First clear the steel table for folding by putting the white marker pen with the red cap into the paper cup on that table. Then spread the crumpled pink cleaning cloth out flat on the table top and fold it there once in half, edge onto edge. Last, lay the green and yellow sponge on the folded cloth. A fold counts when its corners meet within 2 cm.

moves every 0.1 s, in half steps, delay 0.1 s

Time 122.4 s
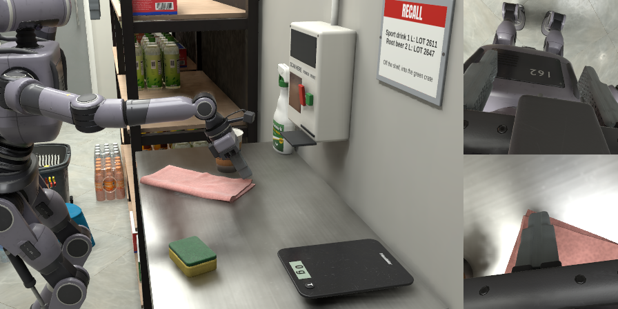C520 R508632573550586501501500400000e408590573 L391541682501600500522499402094e345515730

R484476464
hold
hold
hold
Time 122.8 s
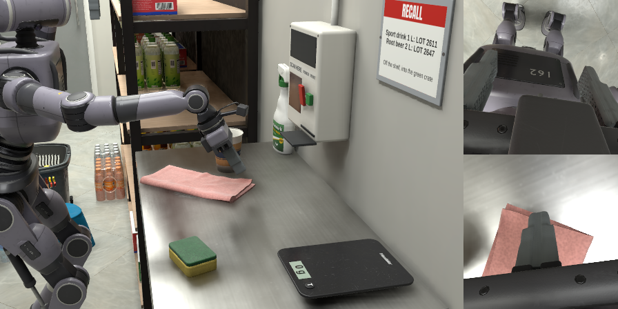C520 R504626566550586501501500400000e405588568 L391541682501600500522499402094e345515730

R488498460495514493540
R477498421492528485540
R471500405492530482540
R472500408490530484540
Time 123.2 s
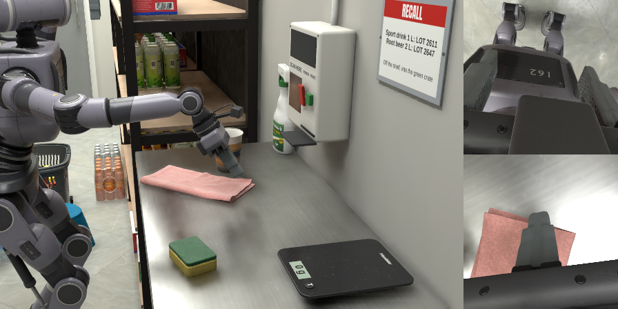C520 R502626557555584493490498401000e400588562 L391541682501600500522499402094e345515730

R472498408490532484540
R472498408490532484540
R470498407490532484540
R469498408490530484540
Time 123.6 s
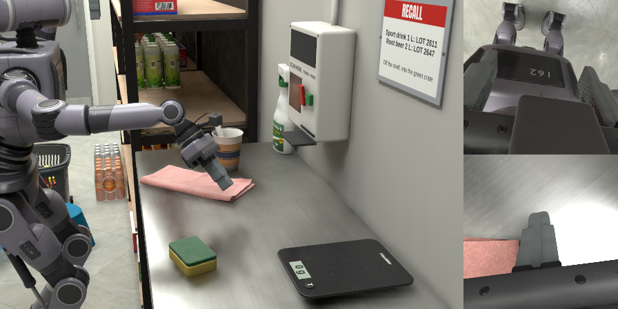C520 R496626537560575473466494406000e390589554 L391541682501600500522499402094e345515730

R469498408490532484540
R468498410490532484540
R468498410490532484532
R466498409490532484500
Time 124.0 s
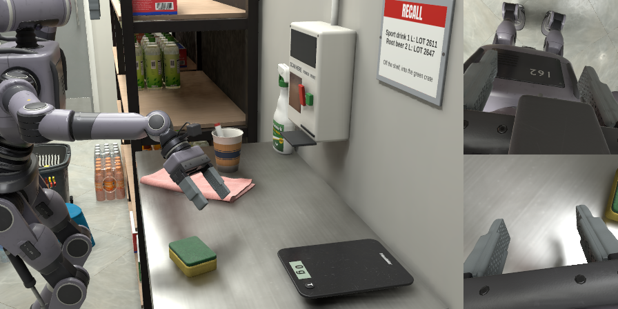C520 R488626514560563451441493420092e383590549 L391541682501600500522499402094e345515730

R466498409490530484500
R466496409490530484500
R468498410490532484500e506500502
R470498420492530485500
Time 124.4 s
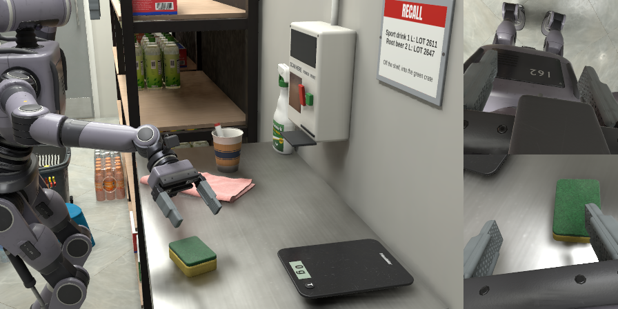C520 R481625496554553435425496434094e381590548 L391541682501600500522499402094e345515730

R480496450495518490500
hold
hold
hold
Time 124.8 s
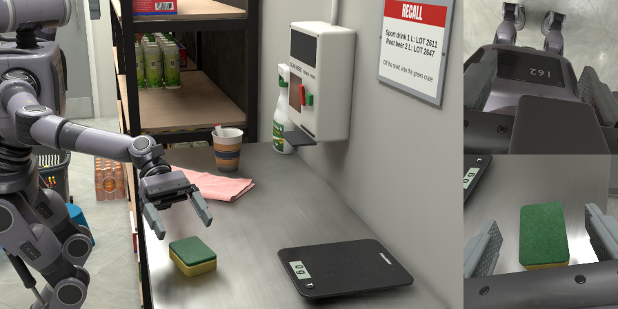C520 R477625484548547426416500446094e383591549 L391541682501600500522500402094e345516730

R509526490
R517552481
R517558483
R511550488
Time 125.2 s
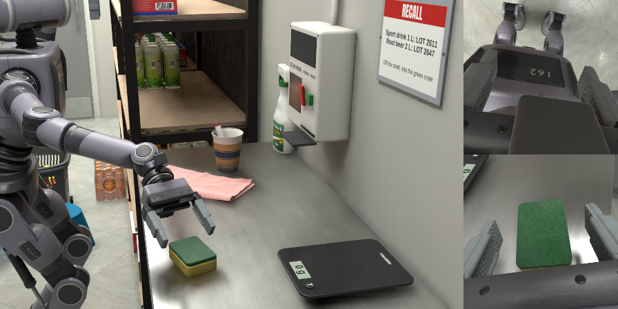C520 R479630482548547426416500446094e387593552 L391541682501600500522499402094e345516730

R502528494
R501508499
hold
R501500501
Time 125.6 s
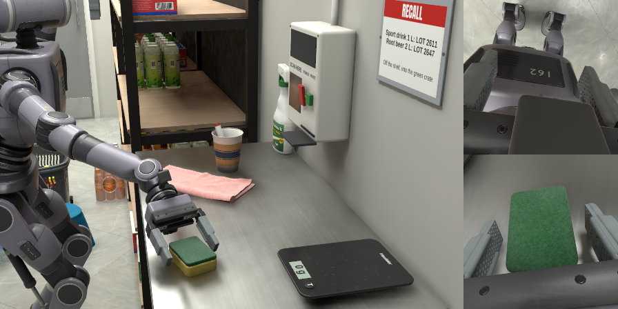C520 R480637480548547426416500446094e392597556 L391541682501600500522499402094e345516730

R501500501500500500460
R500500500500500500460
R500500500500500500460
hold
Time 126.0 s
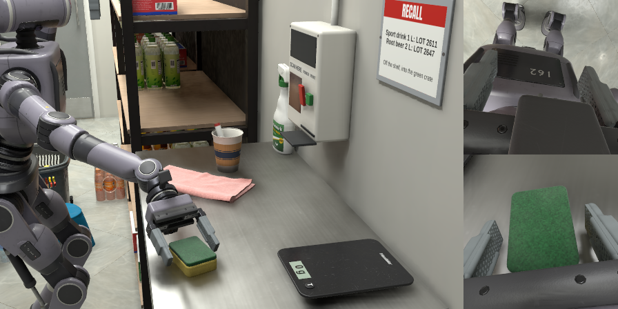C520 R480637480548547426416500446094e392597556 L391541682501600500522499402094e345516730

R500500500499500501470
hold
R500504500500500500500
hold
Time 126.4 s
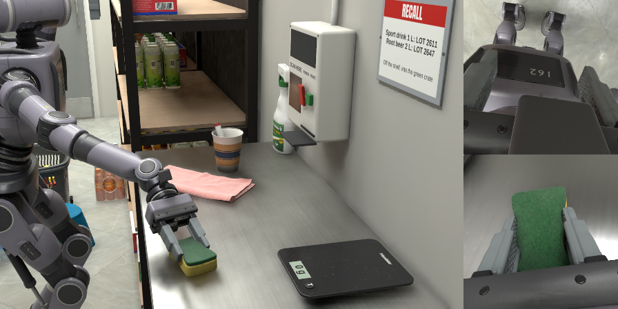C520 R480637480548547426416499446049e393597556 L391541682501600500522499402094e345516730

R500502500500500500496
hold
hold
R498466520
R500432543
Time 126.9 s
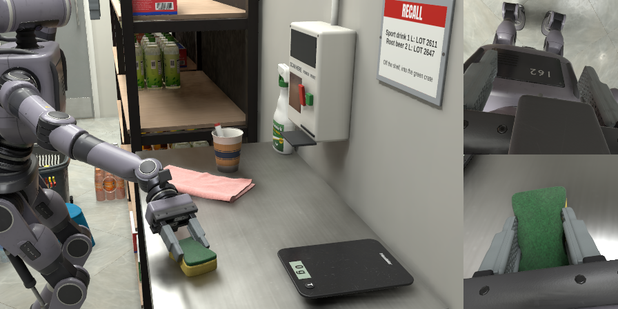C520 R480636481548547426416499446047e390595554 L391541682501600500522499402094e345516730

R497434561501496499500
R499456577501488499500
R501478589500482500500
R500492599500480500500
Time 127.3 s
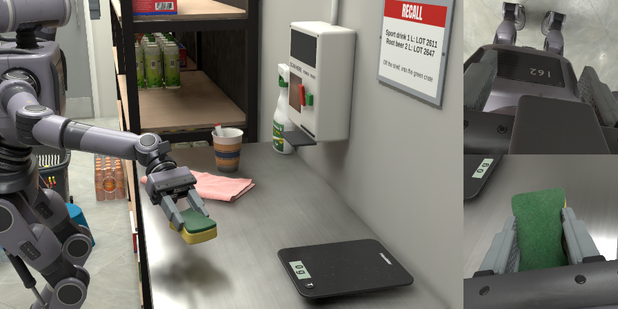C520 R480625494551547428418500442047e382590548 L391541682501600500522499402094e345516730

R498498605500480500500
R498498605500480500500
R498500605501480501500
R498500605503480500500
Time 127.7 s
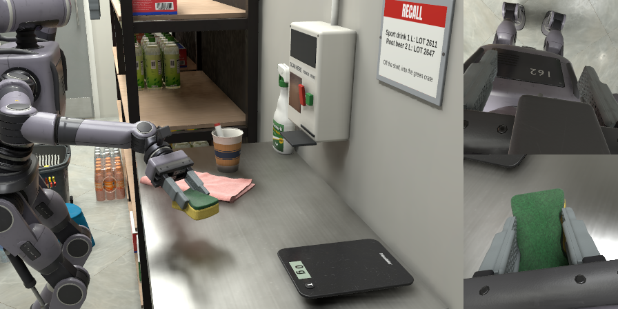C520 R479623516561547436428500430047e374589545 L391541682501600500522500402094e345516730

R499498606501480499500
R499498606500480500500
R498500608500480500500
R498500605500480500500
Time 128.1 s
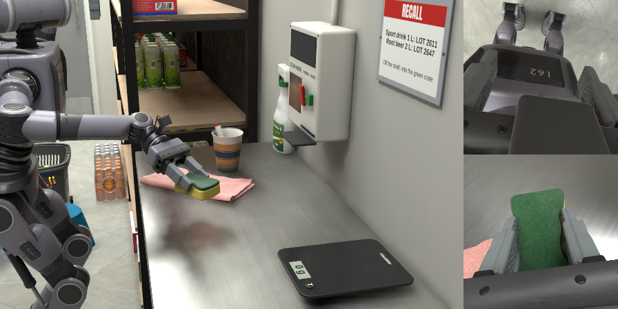C520 R479623543571547448441500419047e373589544 L391541682501600500522500402094e345516730

R499498606500480500500
R498502602501480501500e520502507
R497512591501482501500e523500510
R499520574500488500500
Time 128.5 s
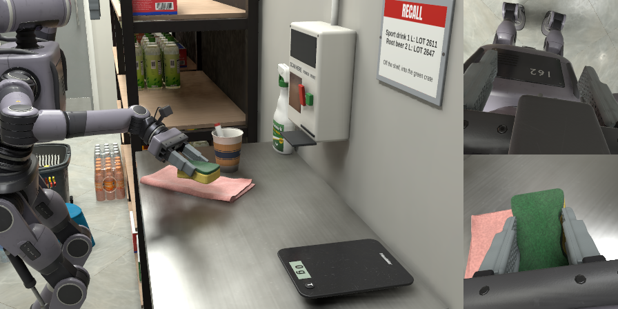C520 R478623566578547460454500411047e378589546 L391541682501600500522500402094e345516730

R499530555500494500500
R500538540
R499542534
R499542528e523502513
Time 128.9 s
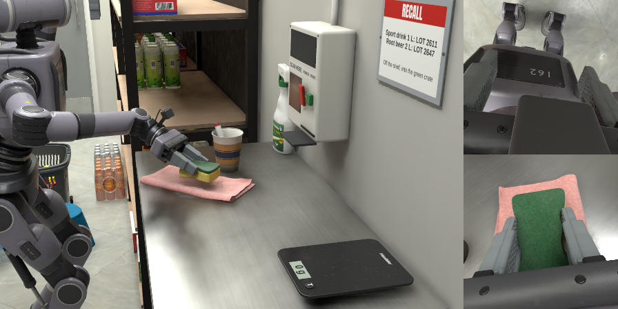C520 R478629576580547463458500409047e382591548 L391541682501600500522500402094e345516730

R501528517e516496509
Re506494502
hold
hold
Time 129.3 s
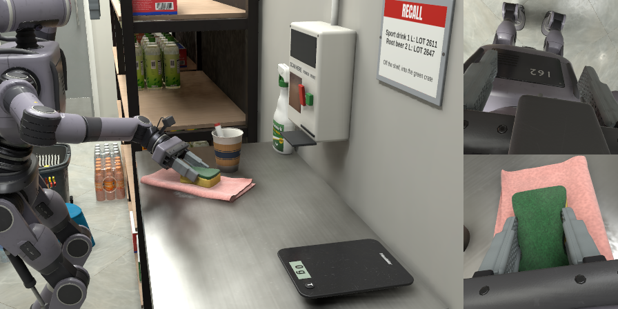C520 R478635580580547462457500410047e385591550 L390541682501600500522499402094e345516730

R499504501500498500535
hold
hold
hold
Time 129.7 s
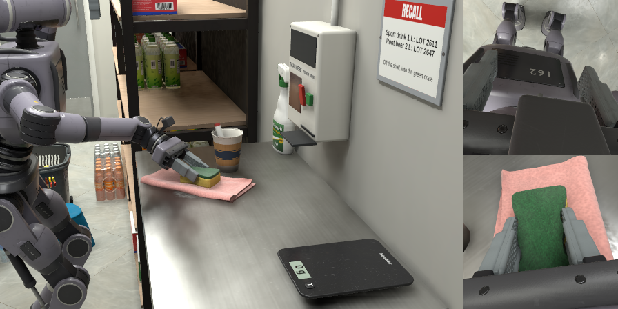C520 R478635580580546463458500409047e385591550 L390541682501600500522499402094e345516730

hold
hold
hold
hold
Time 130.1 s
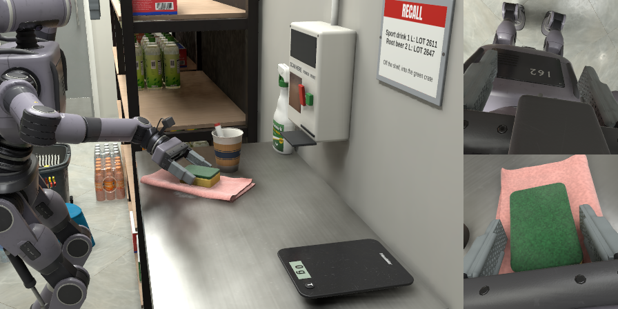C520 R477635580580547463458500409082e385591550 L391541682501600500522500402094e345516730

R493474502
R487446502500500503500
R495438493502496507500
R509444481504492511500
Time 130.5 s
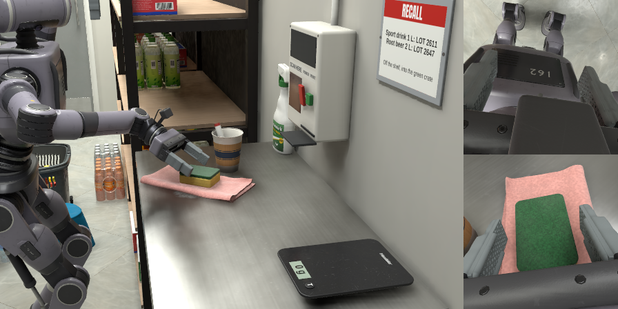C520 R476628581580548464459500409082e384590549 L391541682501600500522499402094e345516730

R526448464505488518500
R537448455507482522500
R541448451509480524500
R539450449507482525500
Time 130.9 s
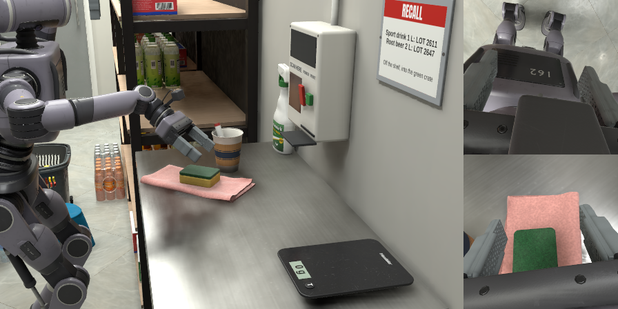C520 R482616572575561475469499405082e380586547 L391541682501600500522499402094e345516730

R541450451507482525500
R537454455506482524500
R521472473504488514500
R505492491502496504500
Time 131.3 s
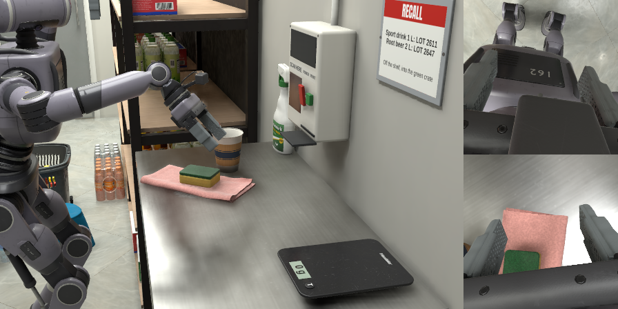C520 R491605562566574488482500402082e386583551 L391541682501600500522499402094e345516730

hold
hold
hold
R500500500
R512512511500496503460
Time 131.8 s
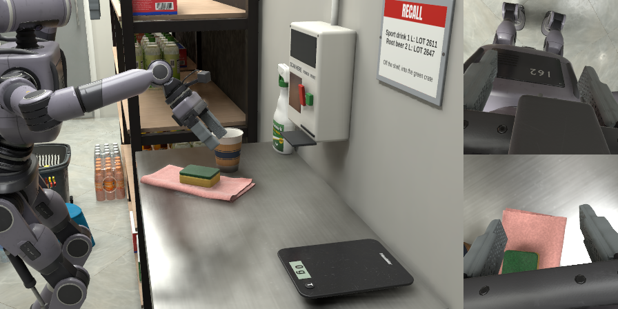C520 R491605562566574489483500401082e387582551 L391541682501600500522499402094e345516730

R536536529501492511460
R552554541500488516460
R555556546500486516500
R552554544501486514460
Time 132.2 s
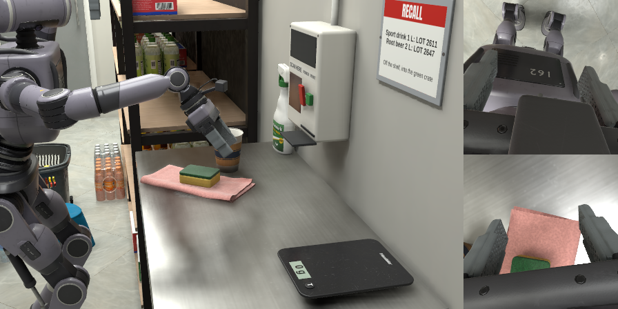C520 R499613568560580493490499401065e395583557 L391541682501600500522499402094e345516730

R549554541502486515460
R543556536501490514460
R534556530501494508460
R524554521499496504460
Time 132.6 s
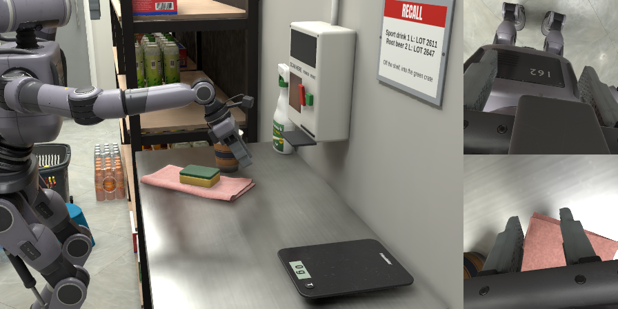C520 R510626577551586500499500400028e409585573 L391541682501600500522500402094e345516730

R516552512500498500487
R509542508
R504520501
hold
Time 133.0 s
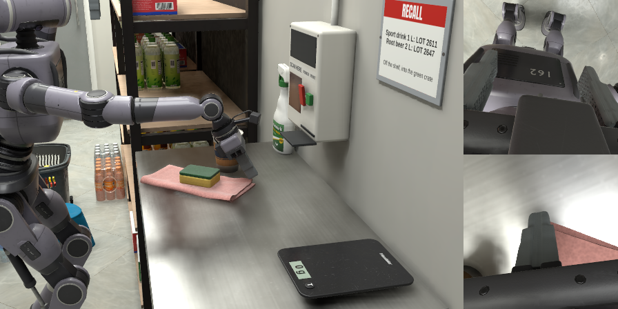C520 R513636580550587500500500400000e413589580 L391541682501600500522500402094e345516730

hold
R500500500
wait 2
R500502500
R500506500
R500508500
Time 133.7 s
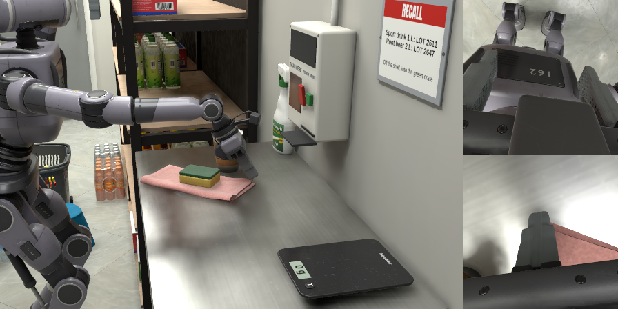C520 R513636580550586500500500400000e413589580 L391541682501600500522499402094e345516730

R500508500499500501500
R499510501
R497510500
R499510499
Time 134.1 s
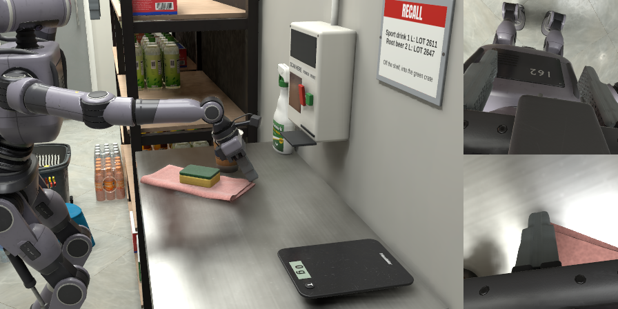C520 R513638580550587500500500400000e413590581 L391541682501600500522499402094e345516730

R500510500
R500508500
hold
R500502500
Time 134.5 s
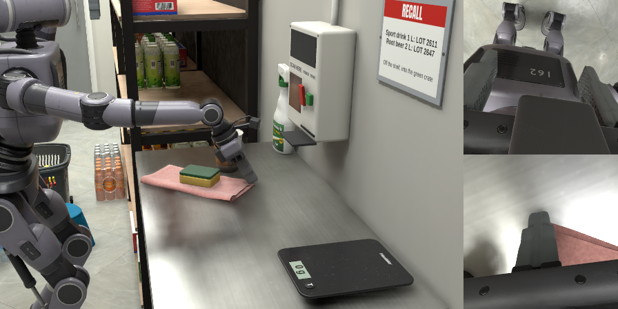C520 R513639580550587500500500400000e413591580 L390541682501600500522499402094e345516730

hold
hold
R500502500
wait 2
R500482497
R497462492
R487454472
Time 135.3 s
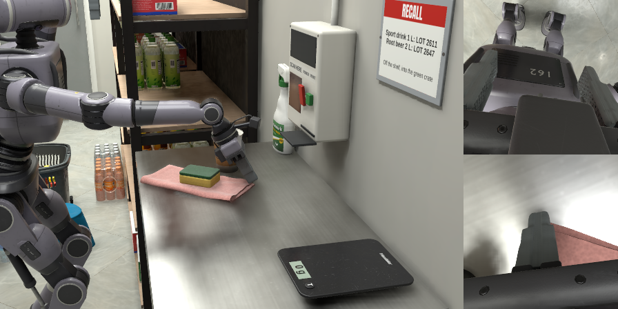C520 R512636579550587500500499400000e413589580 L391541682501600500522499402094e345516730

R474454453
R466458438503500500500
R466462438
R479476463
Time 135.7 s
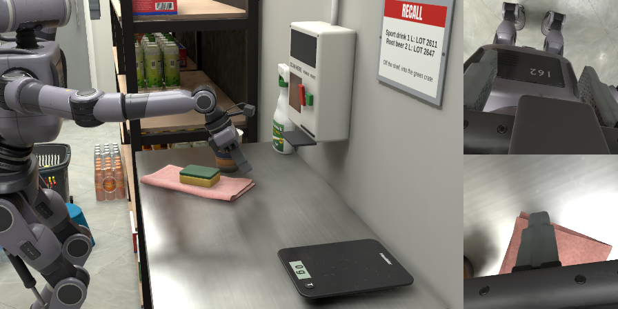C520 R507627570550587500500500400000e408586572 L391541682501600500522499402094e345516730

R494492489
hold
hold
R493482472499490492540
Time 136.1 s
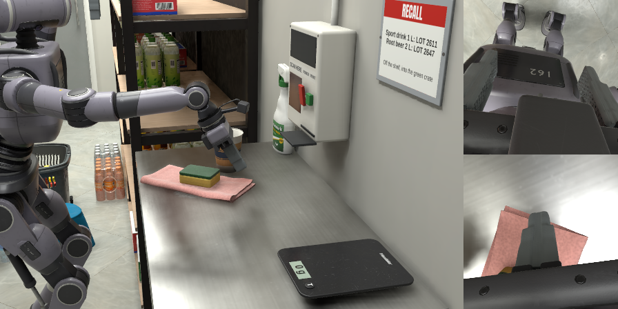C520 R505624565550587501501500400000e406585569 L391541682501600500522499402094e345516730

R484464446502480483540
R479456436503476479540
R481456437503474479540
R482458439504476480520
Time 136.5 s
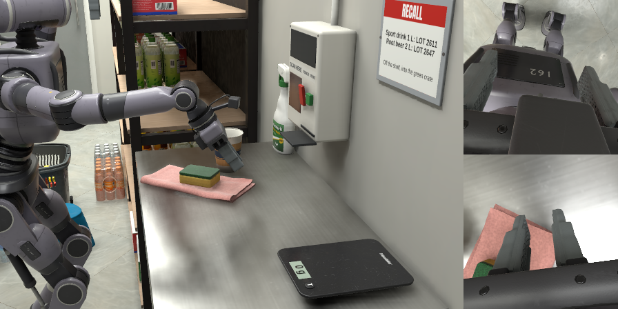C520 R501616554560579510515501401052e397585559 L391541682501600500522500402094e345516730

R481462443503478481500
R488478465501486487500
R496492489
hold
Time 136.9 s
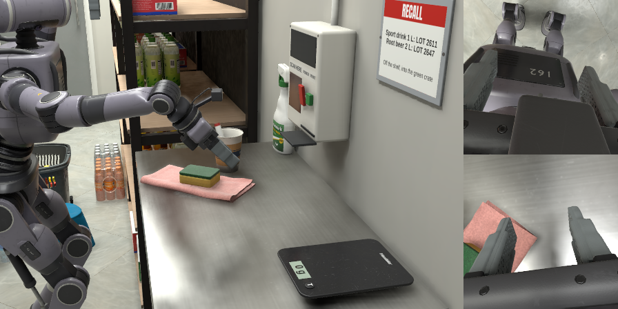C520 R498610545567572519528500404060e395585557 L390541681501600500522499402094e345516730

hold
hold
hold
hold
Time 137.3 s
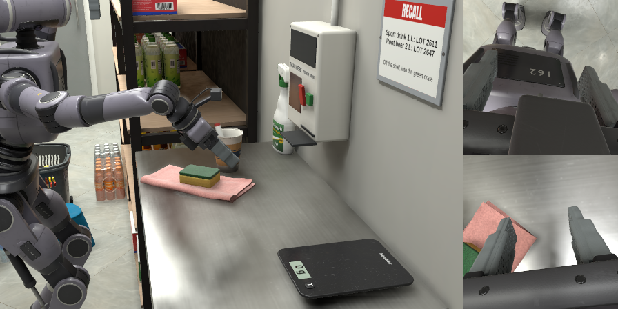C520 R498610545567572519528500404060e395585557 L391541682501600500522499402094e345516730

hold
hold
hold
hold
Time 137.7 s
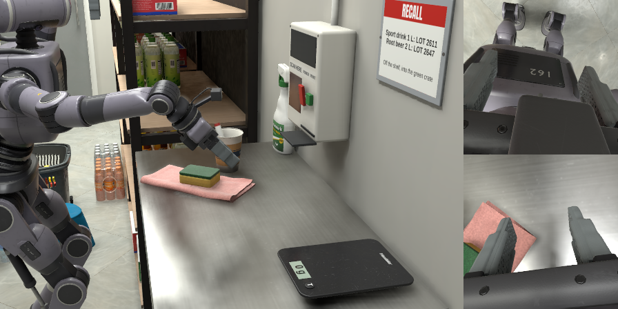C520 R498610545567572519528499404060e395585557 L391541682501600500522500402094e345516730

done
